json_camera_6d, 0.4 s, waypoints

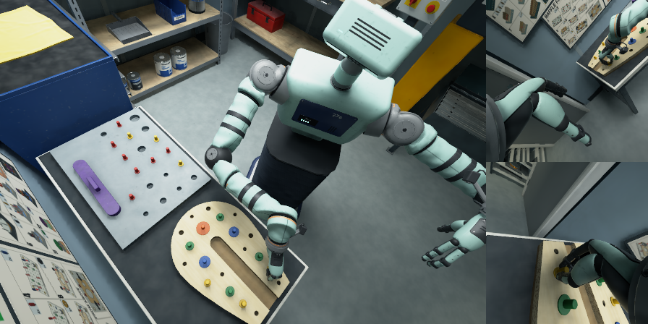R 89 336 695, -13 53 84, -7 84 -54, 4, tips 12 30 104, 18 48 104, 3 45 105. L 447 190 511, -13 53 84, 70 -55 45, 81, tips 13 10 103, 18 -89 104, 3 -90 105. Base. Camera 794, 13 -53 -84
{"right": {"position": [0.089, 0.336, 0.695], "rotation": [0.989, 0.130, 0.072, -0.071, 0.839, -0.539], "gripper": 0.004, "thumb": [0.012, 0.030, 0.104], "index": [0.018, 0.048, 0.104], "middle": [0.003, 0.045, 0.105]}, "left": {"position": [0.447, 0.190, 0.511], "rotation": [-0.697, -0.650, 0.302, 0.705, -0.545, 0.453], "gripper": 0.081, "thumb": [0.013, 0.010, 0.103], "index": [0.018, -0.089, 0.104], "middle": [0.003, -0.090, 0.105]}, "base": [0.000, 0.000, 0.000]}

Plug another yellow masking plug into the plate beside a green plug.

{"right": {"position": [0.088, 0.338, 0.699], "rotation": [0.989, 0.133, 0.067, -0.076, 0.838, -0.540], "gripper": 0.000, "thumb": [0.013, 0.038, 0.102], "index": [0.017, 0.045, 0.103], "middle": [0.003, 0.043, 0.104]}, "left": {"position": [0.447, 0.190, 0.511], "rotation": [-0.702, -0.647, 0.298, 0.699, -0.549, 0.458], "gripper": 0.081, "thumb": [0.013, 0.010, 0.103], "index": [0.018, -0.089, 0.104], "middle": [0.003, -0.090, 0.105]}, "base": [0.000, 0.001, 0.000]}
